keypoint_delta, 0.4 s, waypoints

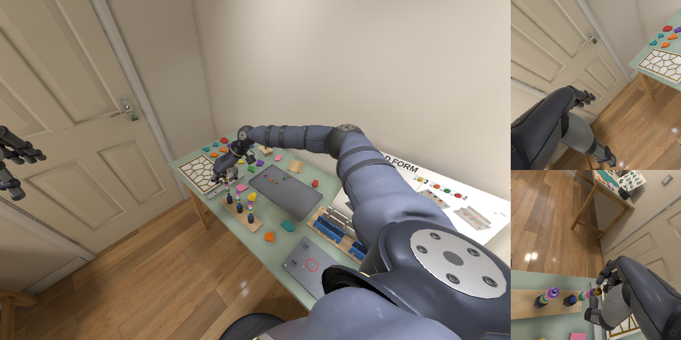R -121 524 477, 1 100 0, -95 1 -31, 12, tips 18 28 106, 17 66 108, 7 43 74, -10 40 66, -21 39 60. L -441 231 235, 0 100 0, 51 0 -86, 96, tips 15 12 123, 21 -106 124, 4 -106 125, -13 -107 122, -28 -104 102. Base. Head -31 44. Camera 670, 0 69 73, 100 0 0

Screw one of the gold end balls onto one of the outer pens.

R499500498483499524512499477i500500500m500500500r500501500l500500500 L499501500 B500500500 E501500
